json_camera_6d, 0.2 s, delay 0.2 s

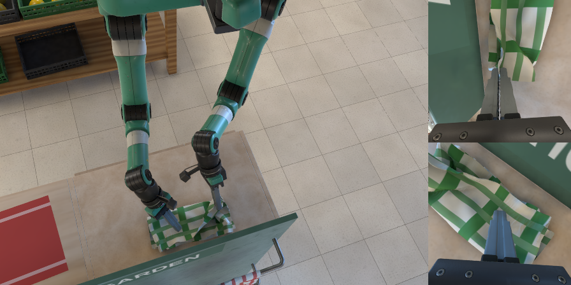R -119 273 1346, 41 69 59, -60 69 -40, 0. L 12 199 1324, 15 82 56, -40 -46 79, 2. Base. Camera 2488, 8 -45 -89
{"right": {"position": [-0.119, 0.273, 1.346], "rotation": [0.687, 0.195, -0.700, -0.601, 0.693, -0.397], "gripper": 0.000}, "left": {"position": [0.012, 0.199, 1.324], "rotation": [-0.903, 0.345, -0.255, -0.400, -0.463, 0.791], "gripper": 0.002}, "base": [0.000, 0.000, 0.000]}

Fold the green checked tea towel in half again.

{"right": {"position": [-0.119, 0.273, 1.347], "rotation": [0.688, 0.197, -0.698, -0.601, 0.693, -0.397], "gripper": 0.000}, "left": {"position": [0.028, 0.213, 1.329], "rotation": [-0.890, 0.371, -0.264, -0.425, -0.468, 0.775], "gripper": 0.016}, "base": [0.000, 0.000, 0.000]}
